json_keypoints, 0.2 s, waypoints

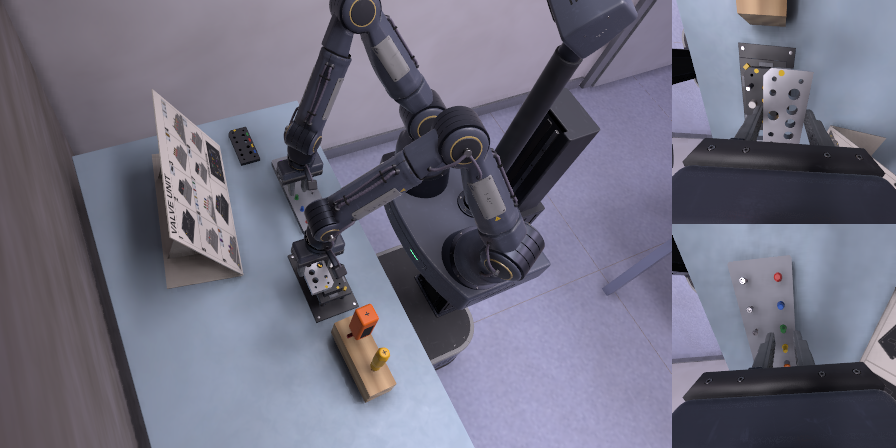R 376 -241 72, 0 0 -100, 100 -2 0, 26. L 447 17 144, 0 0 -100, 100 -2 0, 58. Base. Camera 773 490 1349, -30 -40 -86, -90 42 12
{"right": {"points": [376.1, -241.1, 192.3, 353.6, -240.1, 72.2, 399.2, -241.0, 72.3]}, "left": {"points": [446.6, 16.6, 264.2, 485.9, 16.0, 144.3, 408.0, 17.6, 144.1]}, "base": [0.0, 0.0, 0.000]}

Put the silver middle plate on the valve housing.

{"right": {"points": [376.4, -241.2, 192.0, 353.6, -239.8, 72.0, 399.8, -241.2, 72.1]}, "left": {"points": [412.0, 11.4, 259.2, 444.2, 10.8, 139.3, 380.4, 12.1, 139.1]}, "base": [-0.1, 0.0, 0.000]}
